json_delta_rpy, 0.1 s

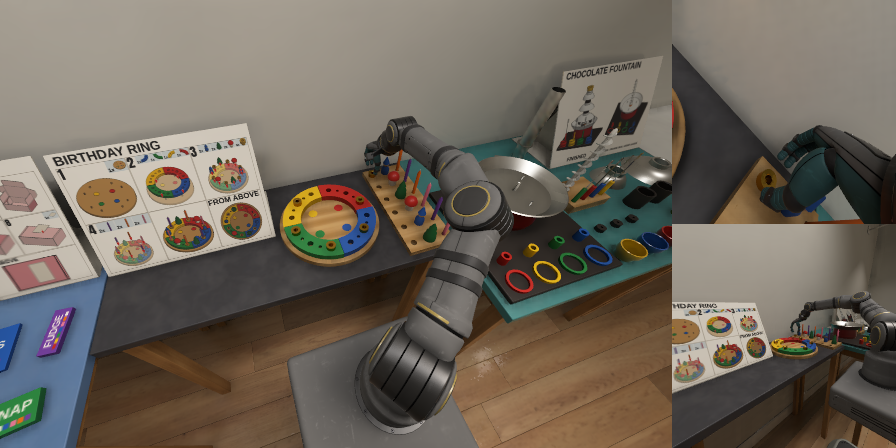R 630 -199 56, 0 0 -100, 100 0 0, 38, tips 13 14 104, 18 65 105, 3 64 105. Base. Camera 12 133 616, 60 -20 -78, -32 -95 0

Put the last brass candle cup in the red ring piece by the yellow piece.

{"arm": {"position": {"x": -0.4, "y": 0.0, "z": -4.5}}}
